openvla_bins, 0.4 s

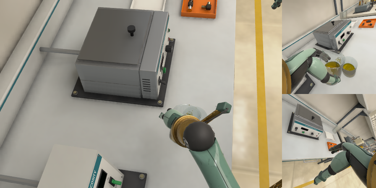R 357 -187 757, 7 60 80, -56 -64 53, 81, tips 13 -10 103, 18 89 104, 3 90 105. L 106 76 782, 39 29 87, 77 43 -48, 58, tips 13 -5 104, 18 -75 105, 4 -75 105. Camera 819, -7 -60 -80

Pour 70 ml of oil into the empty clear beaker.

128 128 128 128 128 128 255 128 128 128 128 128 128 128 128 128 128 127 126 135 130 126 136 128 128 128 128 128 128 128 128 128
